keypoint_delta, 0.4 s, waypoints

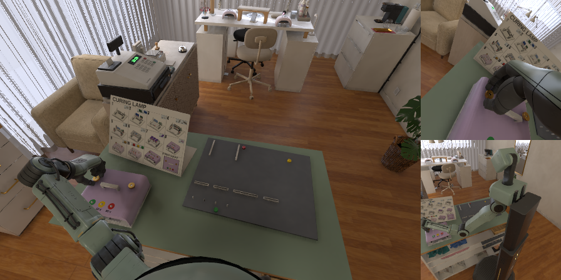R -471 705 467, 1 100 3, 27 -3 96, 24, tips 18 35 148, 31 78 150, 8 78 150, -14 52 68. Base. Camera 816, 0 72 70, 100 0 0

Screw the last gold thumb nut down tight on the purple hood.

R505501500522499498466499504t500499500i500500500m500501500r500497508 B500500500
